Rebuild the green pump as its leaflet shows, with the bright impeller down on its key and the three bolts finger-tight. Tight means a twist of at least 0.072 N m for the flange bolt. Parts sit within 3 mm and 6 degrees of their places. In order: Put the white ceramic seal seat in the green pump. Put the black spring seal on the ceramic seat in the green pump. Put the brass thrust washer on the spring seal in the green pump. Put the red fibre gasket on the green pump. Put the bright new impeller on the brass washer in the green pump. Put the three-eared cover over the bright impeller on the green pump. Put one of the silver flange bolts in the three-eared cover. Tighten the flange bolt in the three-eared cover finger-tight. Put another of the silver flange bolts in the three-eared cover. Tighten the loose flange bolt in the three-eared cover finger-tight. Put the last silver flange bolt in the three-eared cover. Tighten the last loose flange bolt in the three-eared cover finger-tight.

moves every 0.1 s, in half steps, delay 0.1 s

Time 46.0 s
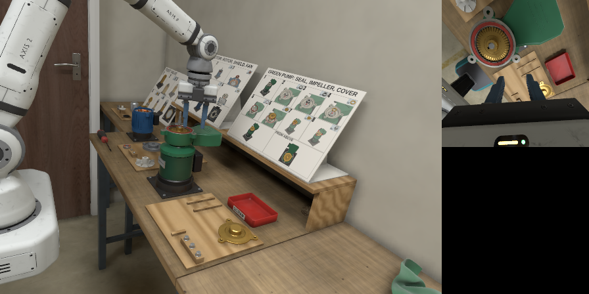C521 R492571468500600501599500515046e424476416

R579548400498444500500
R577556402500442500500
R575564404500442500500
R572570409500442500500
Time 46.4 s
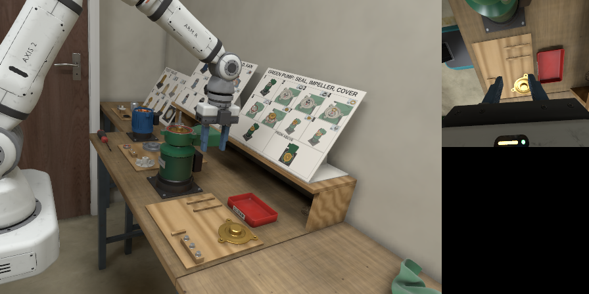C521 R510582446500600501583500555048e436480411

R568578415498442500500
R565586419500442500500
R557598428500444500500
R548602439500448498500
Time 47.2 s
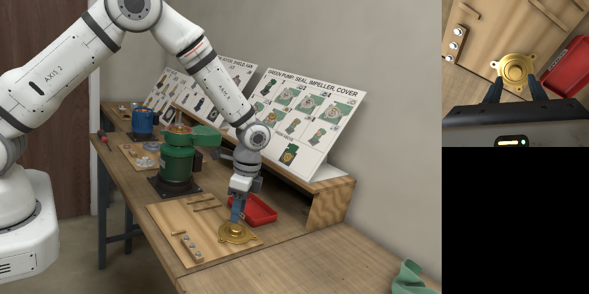C521 R528615423500600500532500595048e459494407

R500518500
hold
hold
hold
hold
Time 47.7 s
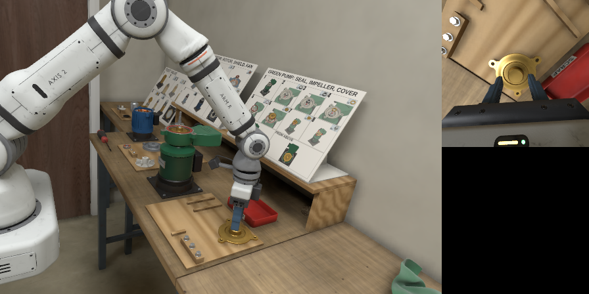C521 R528619423500600499524501597048e462497407

hold
R500502500
R502508500
R502510500
R502510500
R500510500
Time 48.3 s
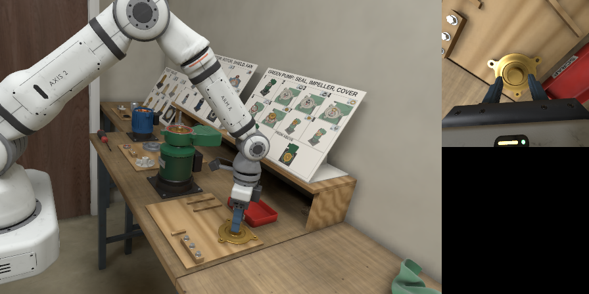C521 R528620423500600499524501597048e463498407

R498512500
R498512500
R500510500
R500510500
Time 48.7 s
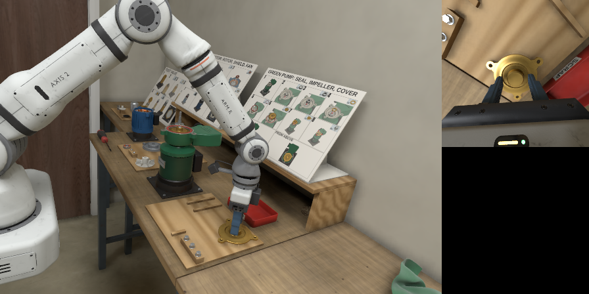C521 R528623423500600499524501597048e464499408

R500510500502500500474
hold
R500502498
R500500500
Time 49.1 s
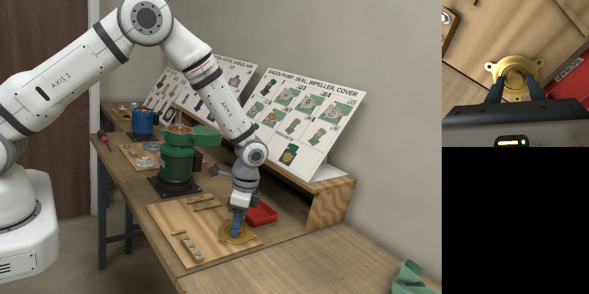C521 R528624423500600500524500597039e465500408

hold
hold
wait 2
R500486500
R500466500500502500500
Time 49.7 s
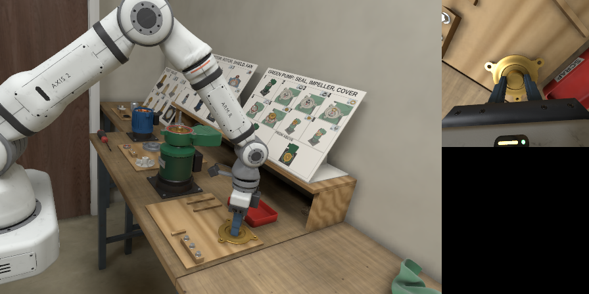C521 R528624423500600500524500597034e465500408

R498436502
R493412509500504498500
R486392519500506500500
R477384528498506500500
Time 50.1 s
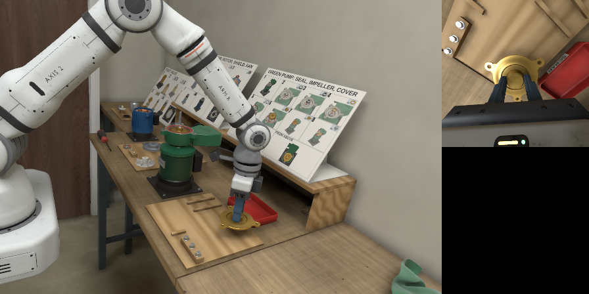C521 R527608425500600500526500596034e457492407

R466384541500506500500
R457392552500506500500
R448400563500508500500
R445410572500508500500
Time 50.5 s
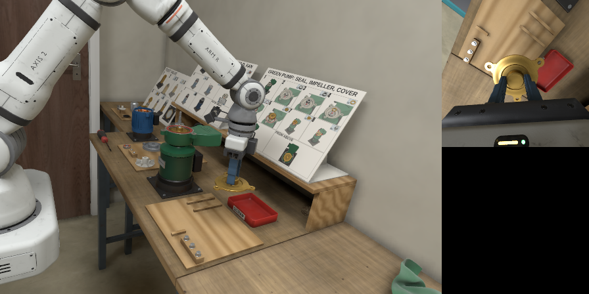C521 R520589433500600500530500595034e446484407

R437422578500510500500
R434430583500510500500
R430440587500508500500
R428448591500508500500
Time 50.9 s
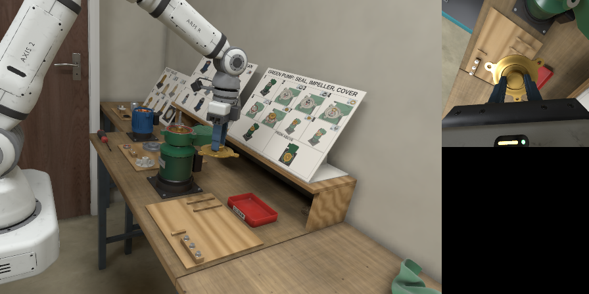C521 R506572451501600500537500593034e430477411

R425458596500508500500
R423466598502508500500
R421476598502508500500
R425486594502508502500
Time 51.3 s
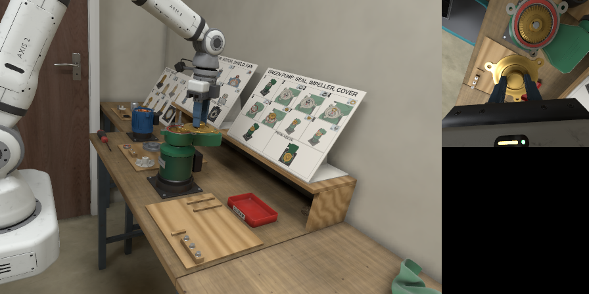C521 R492566468501600500541500591034e424476413

R434500585500506502500
R444510570500506500500
R462518548
R480520526502504500500
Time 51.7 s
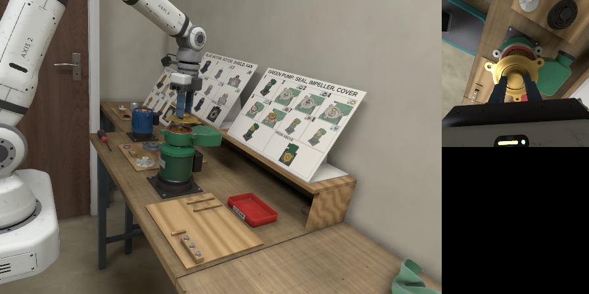C521 R478567484501600499546500589034e420476420

R493514509
R498506502
hold
hold
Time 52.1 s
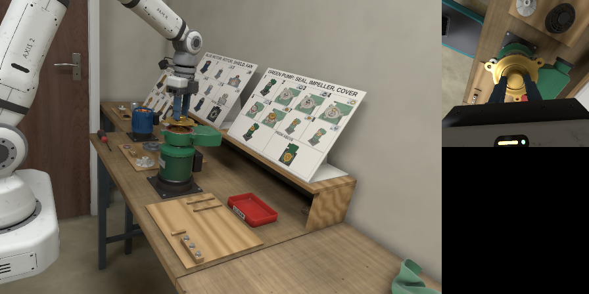C521 R477569486500600500547500588034e420476421

hold
R500500500
R500504500
R500508500
R500508498
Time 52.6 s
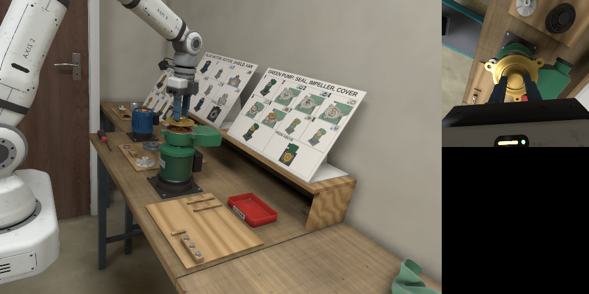C521 R478570486500600500547500589034e420477421

R500508498
R500508500
R500510500
R500510500
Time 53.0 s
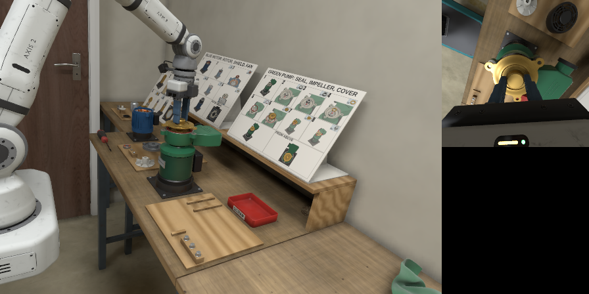C521 R478572486500600500547500588034e421477421

R500508498
R500508500
R500508500
R498510500
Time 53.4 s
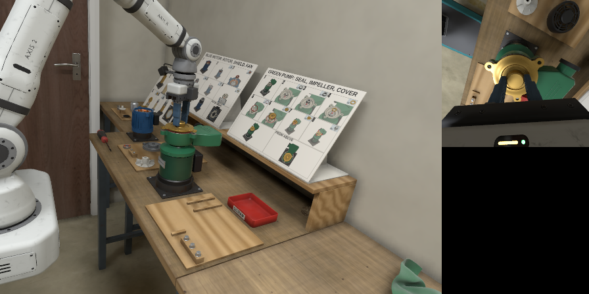C521 R478574485500600500547500588034e421477422

R498506500
hold
R500500500
hold
hold
R500500498
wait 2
R500500500500498500515
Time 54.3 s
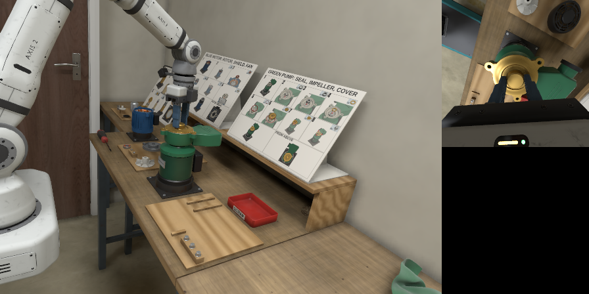C521 R478576485500600500547500588034e422477422

R500500500500498500510
hold
hold
R500496498
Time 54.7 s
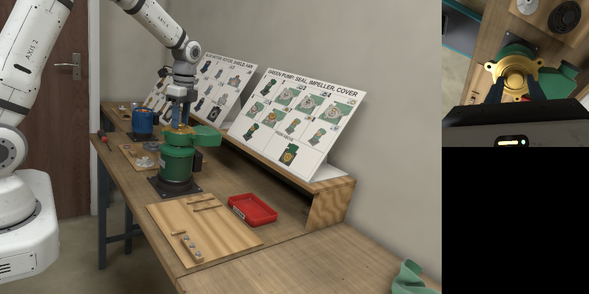C521 R478576485500600500546500589044e422477422

R500484498500498500500
R501468494500494500500
R509458467500476500500
R516460434500458500480
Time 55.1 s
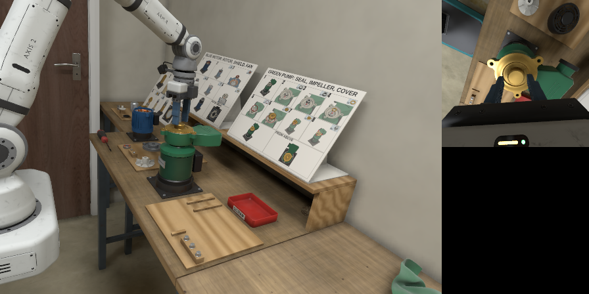C521 R478571483500600500540500592044e420476420

R523476399500440502500
R527496379500428502500
R530516369498418500500
R529528367498412500500
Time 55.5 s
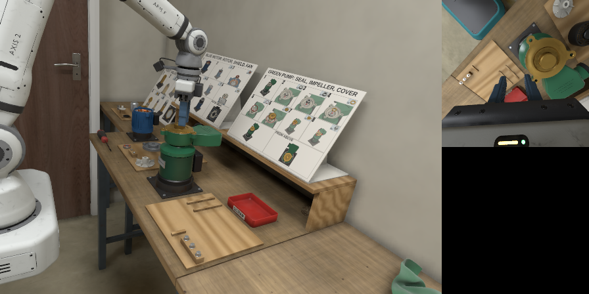C521 R484569461500600501493499600025e417472408

R530540371498404500500
R530548375498398500500
R529560379500396500500
R525568383500394500500
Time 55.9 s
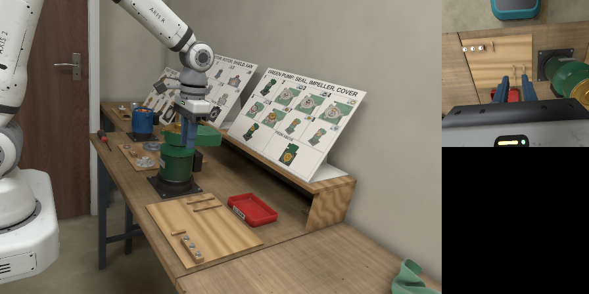C521 R489576439500600501439500579024e417472403

R524580389498396500500
R525590399498396500500
R522602412498402500500
R517612426500406500500
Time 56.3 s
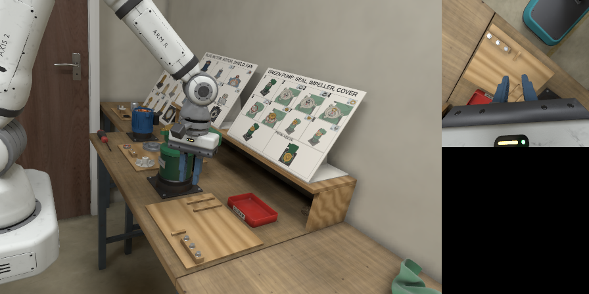C521 R494593417500600501402499519024e424473399

R511610447500416500500
R507598467500424500500
R505574485500436498500
R501550494500448498500
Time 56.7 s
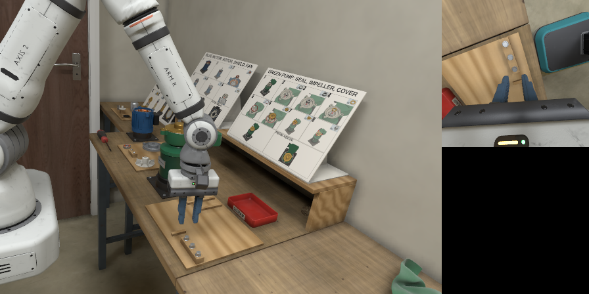C521 R496613407499600500407499463024e440480398

R500524498500470498500
R500510500
R500500500500498500500
R500500500
